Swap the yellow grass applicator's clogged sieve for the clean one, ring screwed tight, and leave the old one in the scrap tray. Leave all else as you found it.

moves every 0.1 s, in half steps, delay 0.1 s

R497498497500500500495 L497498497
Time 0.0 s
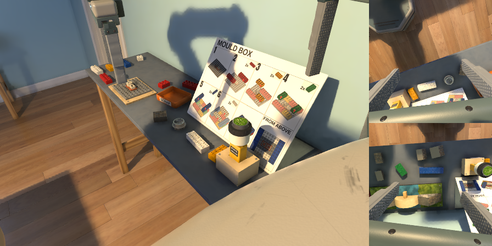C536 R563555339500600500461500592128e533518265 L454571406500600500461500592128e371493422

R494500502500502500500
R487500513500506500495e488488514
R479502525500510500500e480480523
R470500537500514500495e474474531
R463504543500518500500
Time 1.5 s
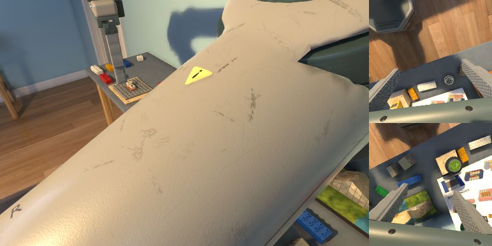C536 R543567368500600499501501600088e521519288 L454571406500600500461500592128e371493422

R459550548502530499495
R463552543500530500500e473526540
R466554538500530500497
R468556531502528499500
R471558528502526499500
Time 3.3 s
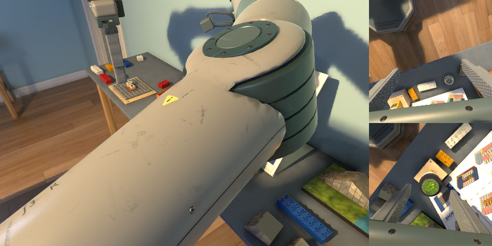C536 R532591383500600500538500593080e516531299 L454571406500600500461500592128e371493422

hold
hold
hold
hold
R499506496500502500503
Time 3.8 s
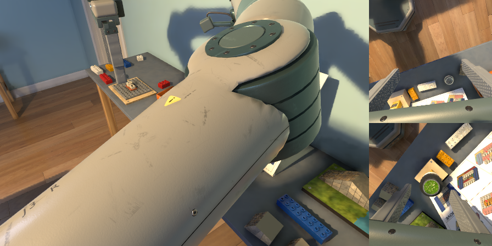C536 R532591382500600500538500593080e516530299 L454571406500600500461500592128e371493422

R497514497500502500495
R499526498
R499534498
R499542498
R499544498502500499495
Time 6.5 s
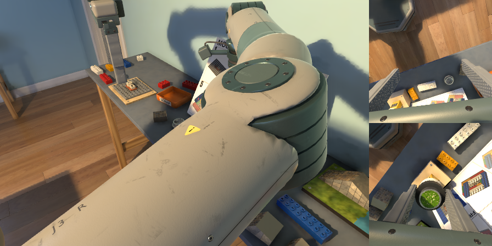C536 R531605383500600500538500593058e519538298 L454571406500600500461500592128e371493422

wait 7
R499498498501494502500
R500498500501488502500
hold
hold
hold
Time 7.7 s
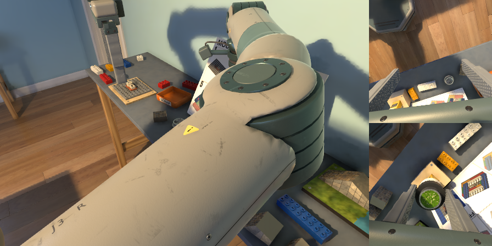C536 R531605383500600500534501594058e519538298 L454571406500600500461500592128e371493422

hold
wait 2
R499498498502494499500
R499498498502488499500
hold
hold
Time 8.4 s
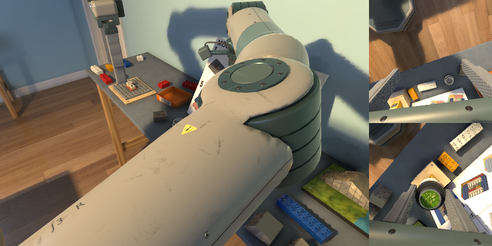C536 R531605383500600499530501595058e518538299 L454571406500600500461500592128e371493422

hold
hold
R499496498503492500500
R499496498503488500500
hold
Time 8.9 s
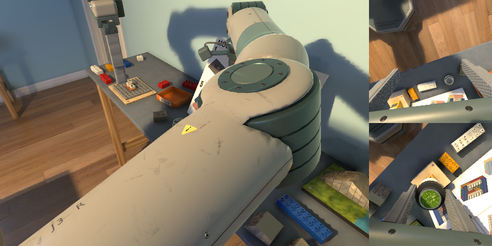C536 R531605383500600499526501597058e518539299 L454571406500600500461500592128e371493422

hold
hold
R499496498503498500500
hold
hold
R499496498503494500500
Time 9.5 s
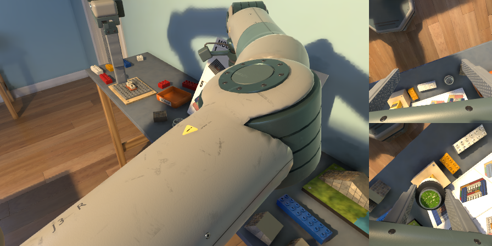C536 R531605383500600499523501597058e518539299 L454571406500600500461500592128e371493422

R497496500503490500500
R497496500503490500500
hold
hold
R499496498503498500500
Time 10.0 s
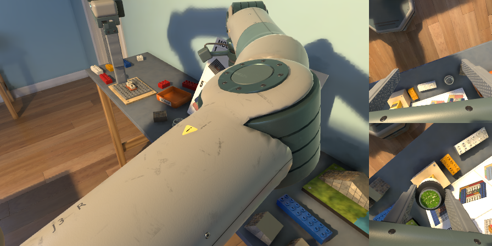C536 R531605383500600499518501598058e518539299 L454571406500600500461500592128e371493422

hold
hold
R499496498503500500515
R499496498503500500510
hold
R500498497502506499500
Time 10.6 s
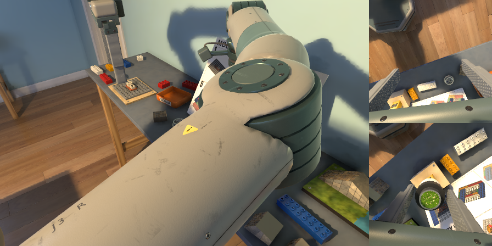C536 R531605383500600500518500598068e519539298 L454571406500600500461500592128e371493422

R499500496500514500500
R497498497500524500500
R497498497500532500500
R497498497502538499500
R499498496502542499500
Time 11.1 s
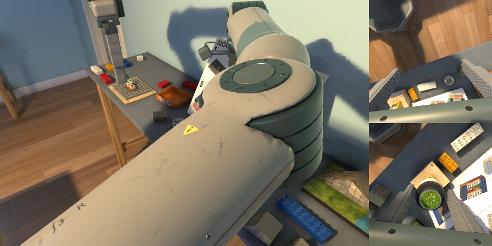C536 R531605383500600500534500594068e519538298 L454571406500600500461500592128e371493422

R499498496500546500500
R500496497501550502500
R500496497501552502500
R500496497501554502500
R500498497500554500500
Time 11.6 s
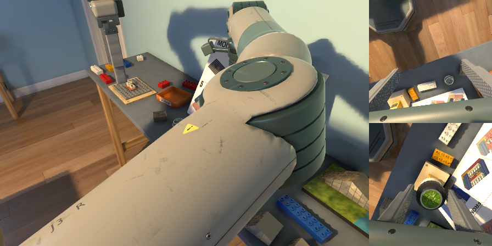C536 R531605383500600500563500577068e519538298 L454571406500600500461500592128e371493422

R499498496502554499500
R499498496502552499500
R501498494500548500500
R502498496500544500500
R500498497500540500500
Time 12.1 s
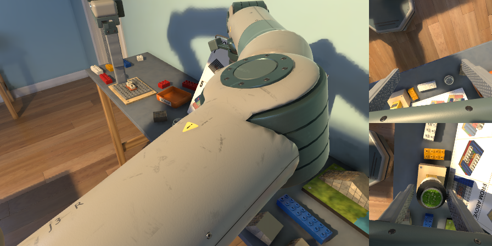C536 R532605383500600501586500551068e519537298 L454571406500600500461500592128e371493422

R500496497500534500500
R500496497500528500500
hold
R497498497502510499500
R497498497
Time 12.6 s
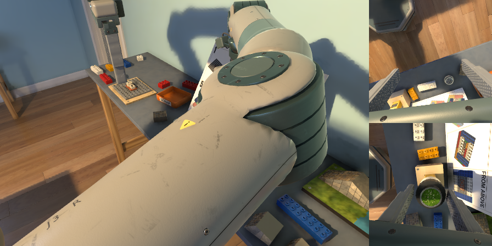C536 R532605383500600501594500535068e519537298 L454571406500600500461500592128e371493422

hold
hold
hold
R500498497500500503494
hold
R499498496498500501500
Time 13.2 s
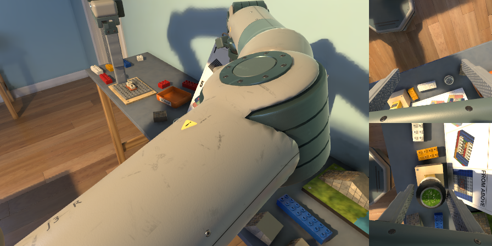C536 R532605383500600501594499534062e519536297 L454571406500600500461500592128e371493422

R499498496
hold
hold
hold
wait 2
R497498497500500500495
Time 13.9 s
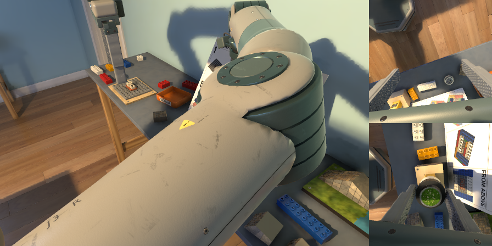C536 R532605383500600500594500534062e519537298 L454571406500600500461500592128e371493422

hold
R497498497500500500495
hold
hold
hold
hold
R499498496
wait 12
R497498497500492500500
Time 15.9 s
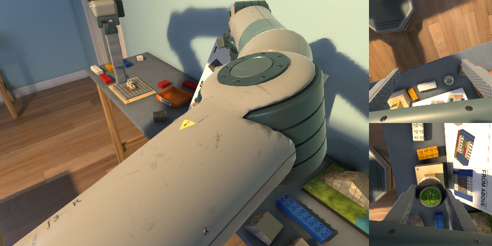C536 R532605383500600500594500534058e519537298 L454571406500600500461500592128e371493422

R497498497500480500500
R497498497500470500500
R497498497500462500500
R497498497500460500500
R497498497500458500500
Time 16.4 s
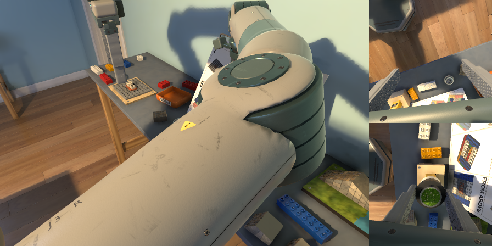C536 R532605383500600500587500549058e519537298 L454571406500600500461500592128e371493422

R497498497500458500500
R499498496500458500500
R499498496501458502500
R499498496501458502500
R497498497500458500500
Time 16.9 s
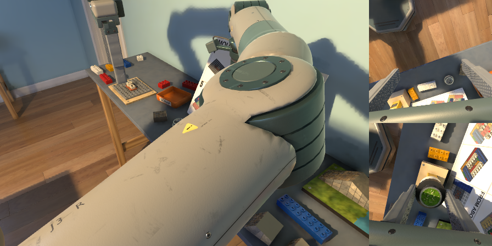C536 R532605383500600500570500572058e519538298 L454571406500600500461500592128e371493422

R497498497500458500500
R497498497500458500500
R497498497500458500500
R497498497500458500500
R499498496500458500500
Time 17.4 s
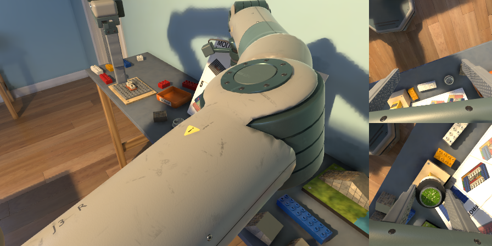C536 R532605383500600500546500589058e519538298 L454571406500600500461500592128e371493422

R499498496501460502500
R499498496501460502500
R497498497500466500500
R497498497500478500500
hold
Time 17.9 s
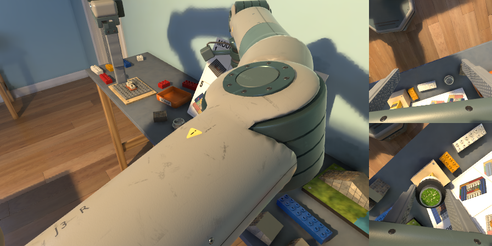C536 R532605383500600500520500598058e519539298 L454571406500600500461500592128e371493422

hold
hold
hold
R497498497500494500500
R497498497500474500500
R499498496501448502500
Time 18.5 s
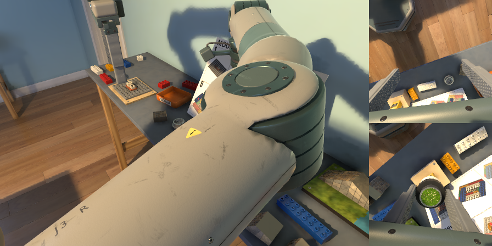C536 R532605383500600500516500599058e519539298 L454571406500600500461500592128e371493422

R499498496501430502500
R499498496501420502500
R497498497500418500500
R497498497500418500500
R497498497500416500500
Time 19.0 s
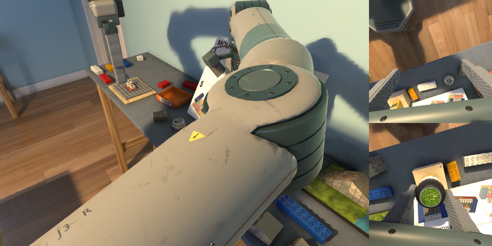C536 R532605383500600500468500595058e519540298 L454571406500600500461500592128e371493422

R497498497500416500500
R497498497501420502500
R497498497501442502500
hold
hold
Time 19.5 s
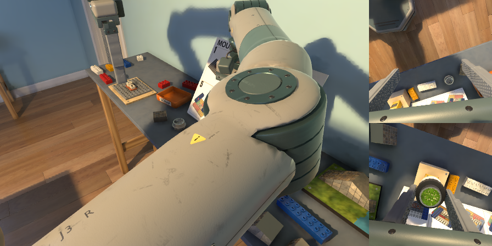C536 R532605383500600500426500567058e519541298 L454571406500600500461500592128e371493422

hold
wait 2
R497498497500500500500
hold
R499496496
hold
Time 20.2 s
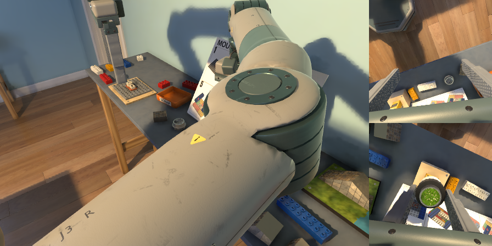C536 R532605383500600500424500565058e519541298 L454571406500600500461500592128e371493422

R499494496
hold
R499498496
hold
R497498497
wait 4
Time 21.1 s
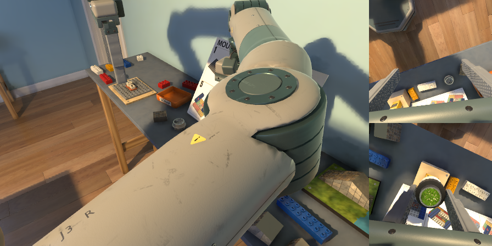C536 R532605383500600500424500565058e519541298 L454571406500600500461500592128e371493422

hold
hold
hold
hold
hold
hold
hold
hold
hold
hold
R497498497500500500515
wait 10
R499498496500508500500
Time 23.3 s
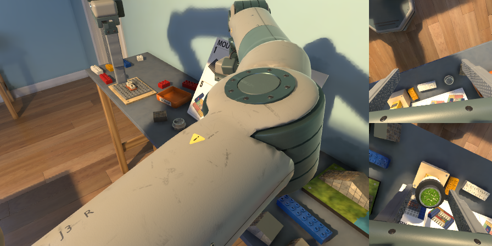C536 R532605383500600500424500565073e519541298 L454571406500600500461500592128e371493422

R499498496500530500500
R500498497500554500500
R500496497500572500500
R499496496500580500500
R499498496500584500500
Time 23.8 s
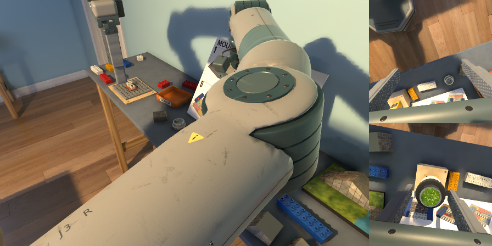C536 R532605383500600499450500587073e519540299 L454571406500600500461500592128e371493422

R497498497500584500500
R497498497500584500500
R497498497500584500500
R497498497500584500500
R497498497500584500500
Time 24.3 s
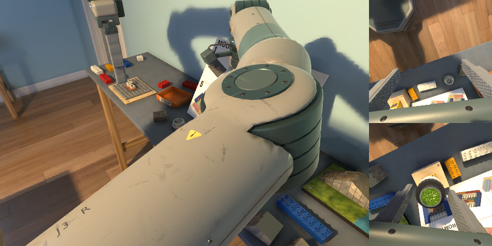C536 R532605383499600499501501600073e519540299 L454571406500600500461500592128e371493422

R497498497500582500500
R497498497500582500500
R497498497500584500500
R499498498500584500500
R499496498500584500500
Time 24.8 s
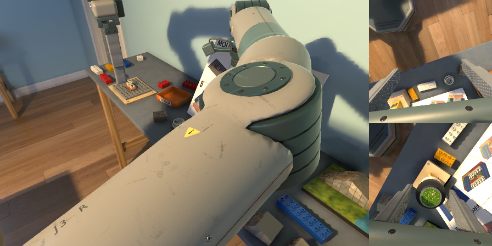C536 R532605383499600499560501580073e519539299 L454571406500600500461500592128e371493422

R499496496500584500500
R499496496500584500500
R499498496500584500500
R499498496500584500500
R497498497499584498500
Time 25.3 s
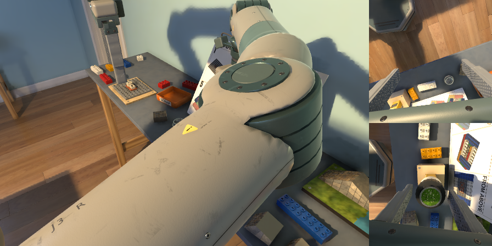C536 R532605383499600500594501533073e519538298 L454571406500600500461500592128e371493422

R497498497500582500500
R497498497500582500500
R499498496500584500500
R500498497500584500500
R500498497500584500500
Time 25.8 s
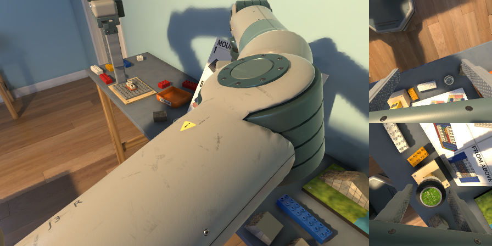C536 R532605383499600500598501482073e519537298 L454571406500600500461500592128e371493422

R499498498500584500500
R497498497500576500500
R497498497500552500500
hold
hold
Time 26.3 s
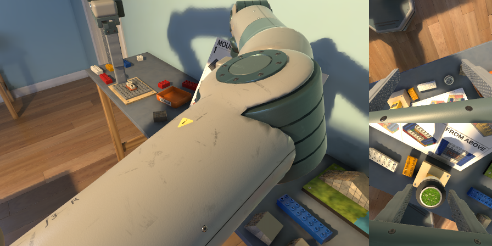C536 R532605383499600500577501437073e518536298 L454571406500600500461500592128e371493422

R499496496500504500500
hold
hold
R500498497
hold
hold
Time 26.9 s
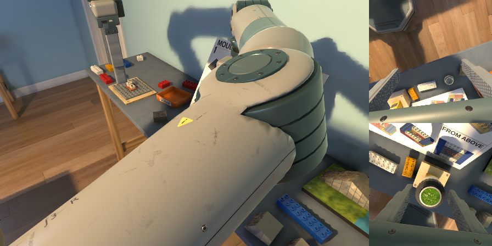C536 R532605383499600500576501435073e518536298 L454571406500600500461500592128e371493422

hold
R497498497500500500495
hold
R499498496500500500495
R499498496500500500495
R499498496500500500495
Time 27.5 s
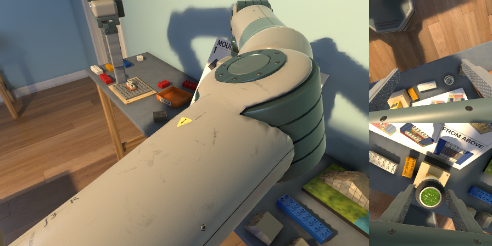C536 R532605383498600500576501435063e518536298 L454571406500600500461500592128e371493422

R499498496500500500495
R497498497502500499495
R497498497502500499495
hold
R500498497500500500500
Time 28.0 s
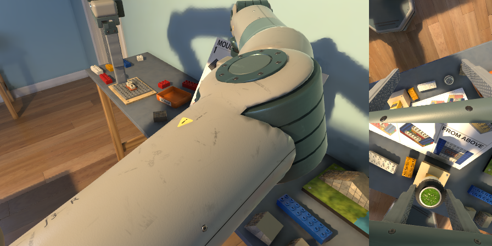C536 R532605383499600500576501435059e519536298 L454571406500600500461500592128e371493422

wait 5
R497498497
hold
hold
hold
hold
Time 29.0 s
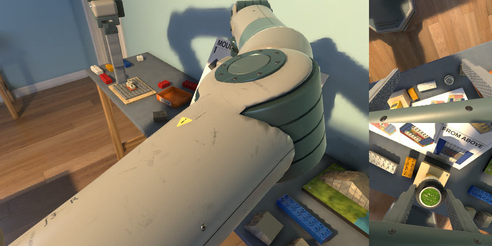C536 R532605383499600500576501435059e518536298 L454571406500600500461500592128e371493422

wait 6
R499498496500490500500
R499498496500460500500
R499498496500428500500
R499496496500406500500
R499496496502398499500
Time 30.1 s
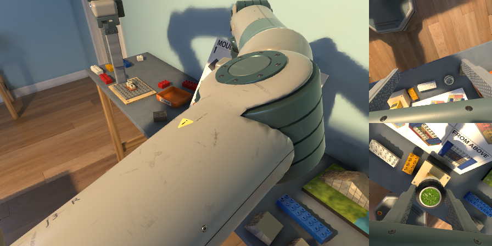C536 R532605383499600500592501461059e518537298 L454571406500600500461500592128e371493422

R497496497502394499500
R499496498502394499500
R499498498500392500500
R499498498501392502500
R499498498501392502500
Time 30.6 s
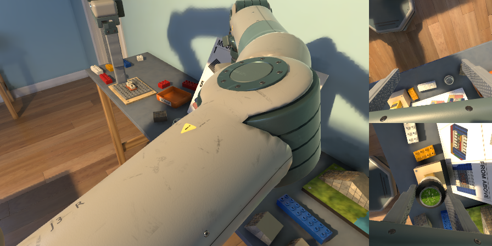C536 R532605383499600499596501526059e518538299 L454571406500600500461500592128e371493422

R500496497503392500500
R499496496503392500500
R499498496503392500500
R499498498502392499500
R499498498500392500500
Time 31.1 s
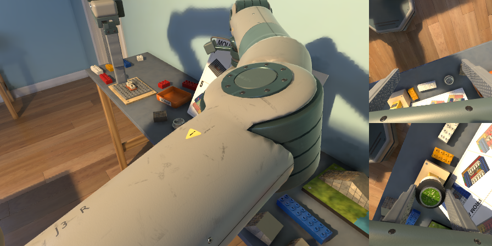C536 R532605383499600499546501589059e519540298 L454571406500600500461500592128e371493422

R499498498500392500500
R497498497500392500500
R497498497503392500500
R499498496503392500500
R499498496501392502500
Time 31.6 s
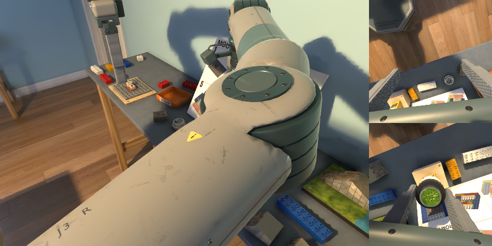C536 R532605383500600499474501596059e519541298 L454571406500600500461500592128e371493422

R499498498501392502500
R499498498500402500500
R499498498500432500500
R497498497
hold
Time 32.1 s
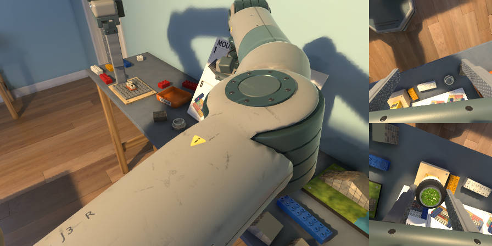C536 R532604383500600499425501567059e519541299 L454571406500600500461500592128e371493422

R497498497501494502500
hold
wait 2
R497498497500500500500
R497496497
hold
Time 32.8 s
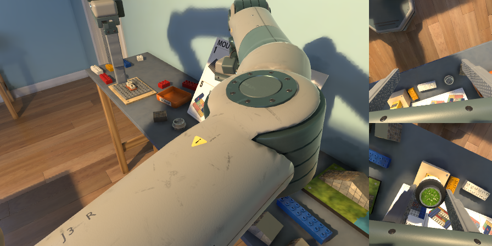C536 R532604383500600499424501565059e519541298 L454571406500600500461500592128e371493422

hold
R500494497
hold
R497498497
R497498497
hold
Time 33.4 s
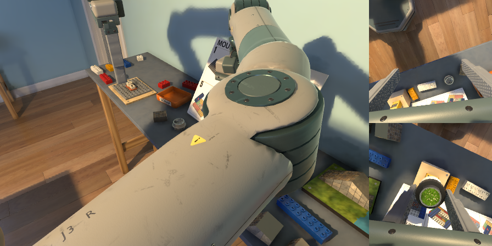C536 R532604383500600499424501565059e519541299 L454571406500600500461500592128e371493422

hold
hold
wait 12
R497498497500500500515
hold
hold
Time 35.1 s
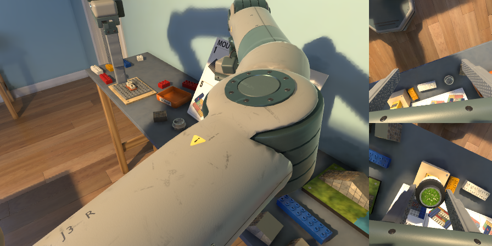C536 R532604383500600499424501565074e519541299 L454571406500600500461500592128e371493422

R499498496
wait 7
R499498498500510500500
R497498497500534500500
R497498497500558500500
R499496496500572500500
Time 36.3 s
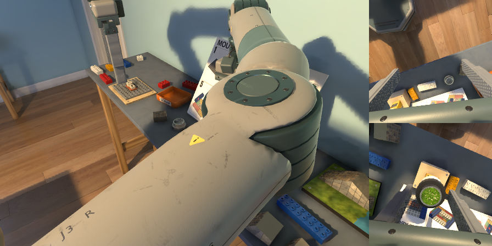C536 R532605383500600499430501572074e519541299 L454571406500600500461500592128e371493422

R499496496500580500500
R499498496500582500500
R499498496500584500500
R497498497500584500500
R497498497500584500500
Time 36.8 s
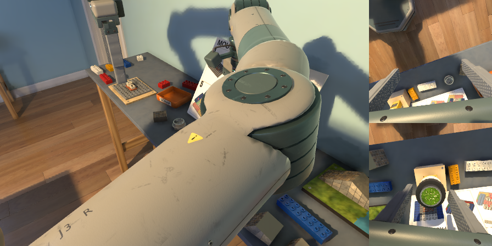C536 R532604383500600499473501596074e519541299 L454571406500600500461500592128e371493422

R497498497500584500500
R499498496500584500500
R499498496500584500500
R500498497500584500500
R499498498500582500500
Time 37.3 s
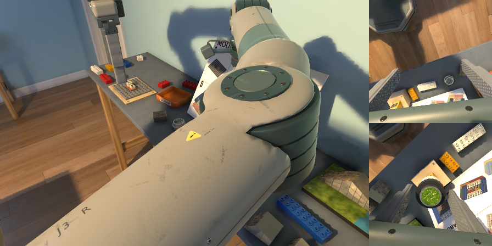C536 R532604383499600499536502593074e518540299 L454571406500600500461500592128e371493422

R497498497500582500500
R497498497500584500500
R497498497500584500500
R497498497500584500500
R497498497500584500500
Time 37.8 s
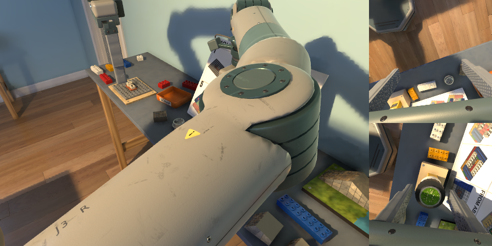C536 R532604383498600499578502563074e518540299 L454571406500600500461500592128e371493422

R500498497500584500500
R500496497500584500500
R497496497500584500500
R497496497500582500500
R497498497500582500500
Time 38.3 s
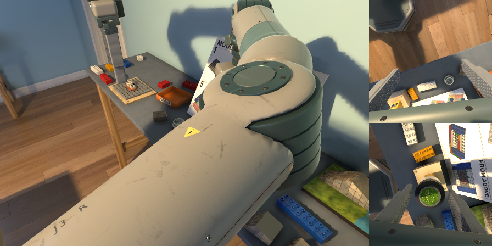C536 R532604383498600500600502504074e519539298 L454571406500600500461500592128e371493422

R497498497500584500500
R497498497500584500500
R497498497500584500500
R499498496500574500500
R499498496500550500500
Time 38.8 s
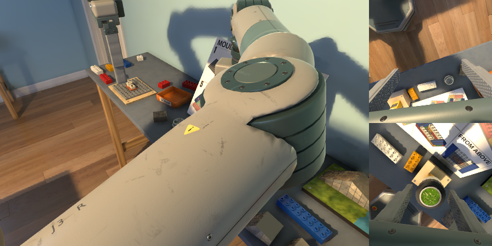C536 R532604383498600501586502449074e519538298 L454571406500600500461500592128e371493422

hold
hold
hold
hold
hold
